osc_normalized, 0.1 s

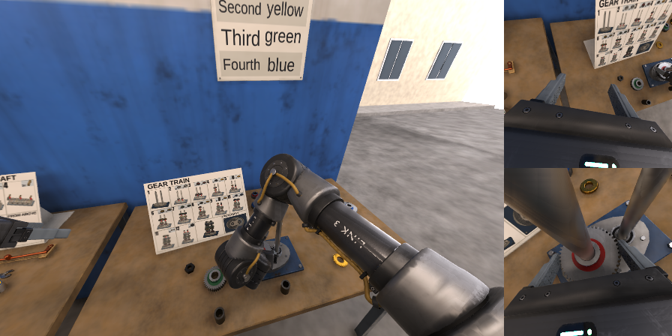R 529 -123 842, 66 -24 -71, -34 -94 0, 104. L 510 412 1115, 59 -26 -77, -40 -92 0, 80. Base. Head -11 30. Camera 140 -18 1450, 85 -17 -50, -20 -98 0

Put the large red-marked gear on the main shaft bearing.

[0.000, 0.000, 0.000, 0.000, 0.000, 0.000, -1.00, 0.000, 0.000, 0.000, 0.000, 0.000, 0.000, -0.45, 0.000, 0.000, 0.000, 0.000, 0.000]
